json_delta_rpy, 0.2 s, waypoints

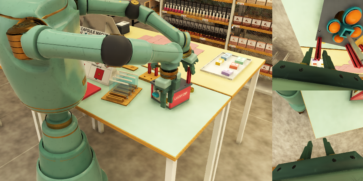R 507 -130 222, 0 0 -100, 61 80 0, 37. L 643 230 183, 31 29 -90, -68 73 0, 34. Base. Camera 437 -1048 831, -5 85 -52, 100 5 0

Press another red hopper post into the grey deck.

{"right": {"position": {"x": -0.2, "y": 0.2, "z": 0.5}}, "left": {"position": {"x": -0.1, "y": -0.1, "z": 0.4}, "rotation": {"roll": 0.1, "pitch": -0.1, "yaw": -0.1}}, "base": {"forward": 0.0, "left": 0.1, "turn_left": 0.0}}
